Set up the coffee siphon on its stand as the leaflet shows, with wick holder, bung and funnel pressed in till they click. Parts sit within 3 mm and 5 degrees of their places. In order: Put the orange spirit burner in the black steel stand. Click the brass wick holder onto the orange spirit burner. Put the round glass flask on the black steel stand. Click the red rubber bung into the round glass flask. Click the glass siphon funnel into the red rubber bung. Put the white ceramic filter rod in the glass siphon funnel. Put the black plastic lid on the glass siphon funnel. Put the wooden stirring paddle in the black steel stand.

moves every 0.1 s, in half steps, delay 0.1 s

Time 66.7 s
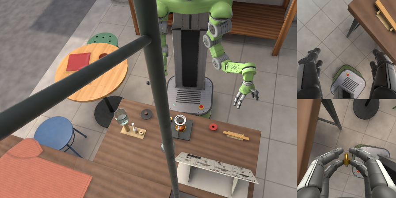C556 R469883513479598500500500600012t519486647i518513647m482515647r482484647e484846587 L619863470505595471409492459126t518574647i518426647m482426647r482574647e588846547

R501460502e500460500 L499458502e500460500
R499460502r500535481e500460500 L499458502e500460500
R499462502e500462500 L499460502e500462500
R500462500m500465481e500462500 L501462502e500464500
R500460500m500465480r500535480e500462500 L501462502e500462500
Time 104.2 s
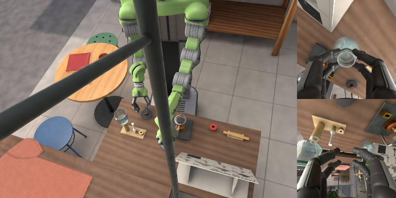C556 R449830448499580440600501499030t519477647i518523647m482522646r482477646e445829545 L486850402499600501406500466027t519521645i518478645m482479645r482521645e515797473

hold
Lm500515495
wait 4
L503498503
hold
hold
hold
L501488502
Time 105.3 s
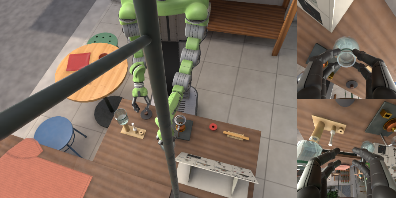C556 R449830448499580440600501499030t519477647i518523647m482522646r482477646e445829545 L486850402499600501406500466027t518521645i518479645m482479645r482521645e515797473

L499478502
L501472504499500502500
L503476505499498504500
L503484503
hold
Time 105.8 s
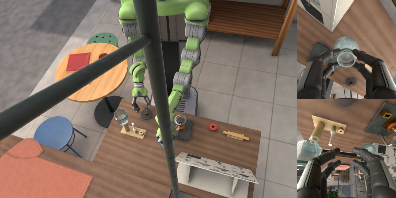C556 R449830448499580440600501499030t519477647i518523647m482522646r482477646e445829545 L486845403497600501406498466027t518521645i518479645m482479645r482521645e515796473

hold
hold
R501494502 L501494504
R501486504e499486498 L501484504e499490498
R503474503e499472498 L501472504e499476498
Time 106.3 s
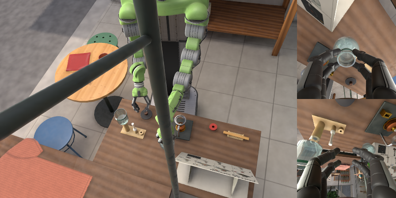C556 R449829448499580440600501499030t519477647i518523647m482522646r482477646e445829545 L486844403497600501406498466027t518521645i518479645m482479645r482521645e515795473

R502460501e499460498 L501458502e499460498
R501450502e501452496 L501450504e499450498
R501442502e500448492 L501438502e499444498
R501442504e500448492 L503440503e499446498
R501448504e501452496 L502446501e501450498
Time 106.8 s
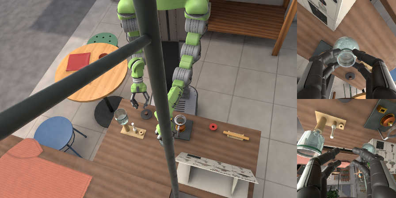C556 R449817448499580440600501499030t519477647i518523647m482522646r482477646e445818544 L486832403497600501406498466026t518521645i518479645m482479645r482521645e515785473

R501456502e499456498 L501456504e499454498
R501456502e499456496 L501454502e499454498
R501456502e499456498 L501454502e499454498
R501456502e499456498 L501454502e499454498
R501454502e499456496 L501454504e499454498
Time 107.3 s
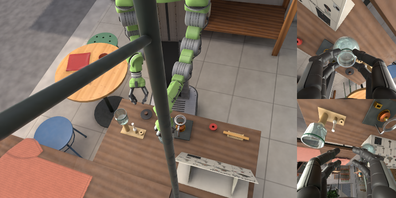C556 R449805448499580440600501499030t519477647i518523647m482522646r482477646e445806544 L486820403497600501406498466026t518521645i518479645m482479645r482521645e515773473

R501454504e501456496 L501454504e499454498
R501456504e499456498 L501456504e501456498
R501466502e501460502 L501464504e501460498
R501478502e499470502 L502476501e502470499
hold
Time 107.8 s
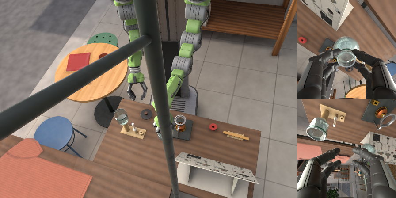C556 R449794448499580440600501499030t519477647i518523647m482522646r482477646e445794544 L486809403497600501406498466026t518521645i518479645m482479645r482521645e515762473

hold
hold
hold
hold
L513500527
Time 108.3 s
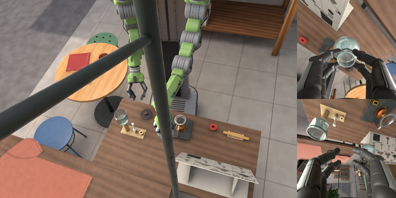C556 R449794448499580440600501499030t519477647i518523647m482522646r482477646e445793545 L486809402497600501406498466026t518521645i518479645m482479645r482521645e515760473

L528506553
L544510571500498500500
L550508582500496500500
Re501502496 L552508588502496499500e536528575
L551506586503498497500
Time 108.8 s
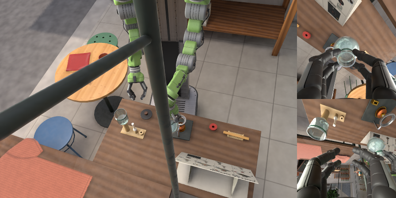C556 R449794448499580440600501499030t519477647i518523647m482522646r482477646e445793545 L495811418497600499407497464026t518521645i518479645m482479645r482521646e521770485

L554504581503502497500
L553508577503506497500
L540516560
L525528539503504497500
L511534520
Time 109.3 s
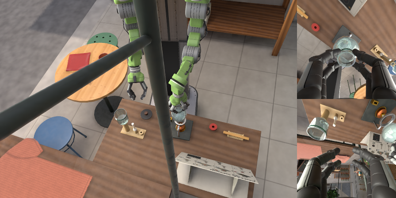C556 R449794448499580440600501499030t519477647i518523647m482522646r482477646e445793545 L508814437498600500406498466026t518521645i518479645m482479645r482521646e530776505

L502536508
L499532502
L501524502
L501512502
hold
